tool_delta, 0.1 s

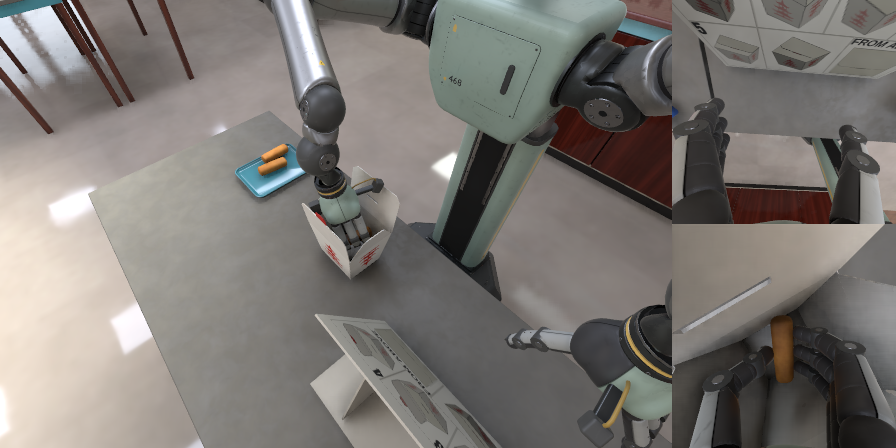R 14 619 453, 26 96 -5, 23 -12 -96, 21, tips 0 -21 144, 23 19 146, 0 18 146, -23 17 146. L 269 462 98, 0 100 0, -62 0 78, 126, tips 0 76 145, 23 -74 147, 0 -74 147, -23 -74 147. Base. Camera 1531, -3 79 62, 100 4 0

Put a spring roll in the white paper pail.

R499500503500500500485t500504498i500498500m500497499r500497499 L500500500500500500500 B500500500
